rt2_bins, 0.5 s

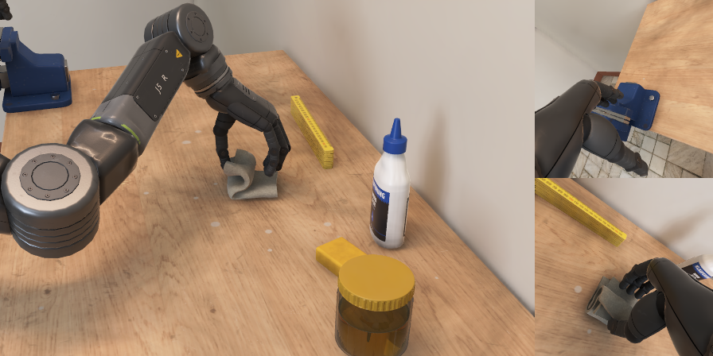R 523 -543 924, -5 6 -100, 57 -82 -8, 48, tips 15 15 124, 21 78 125, 4 78 126, -12 77 122, -28 77 110. L 504 -20 1073, 0 0 -100, -100 0 0, 96, tips 15 12 123, 21 -106 124, 4 -106 125, -13 -107 122, -28 -104 102. Camera -242 -1012 1397, 76 43 -49, 49 -87 -1

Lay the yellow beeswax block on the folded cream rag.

0 132 123 129 124 124 128 131 128 128 128 128 128 128 128 127 128 128 128 128 128 128 128 128 128 128 128 128 128 0 128 128 128 128 128 128 128 128 128 128 128 128 128 128 128
